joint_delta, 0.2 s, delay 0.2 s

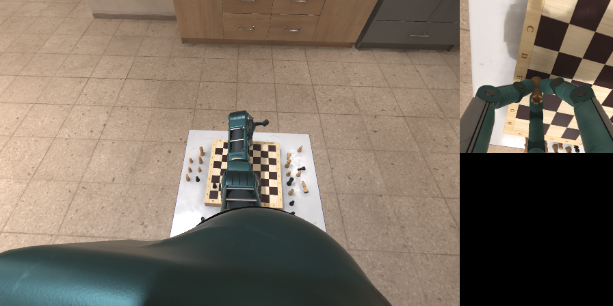R joints -18 34 53 -15 -49 -157, 607 148 476, 0 0 -100, -100 -1 0, 9, tips 0 -12 152, 11 6 153, -11 6 153. Torso joints 385. Camera 94 23 1264, 48 17 -86, 34 -94 0

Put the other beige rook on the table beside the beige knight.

R468442637485413524491t500509495i488493492m513493492
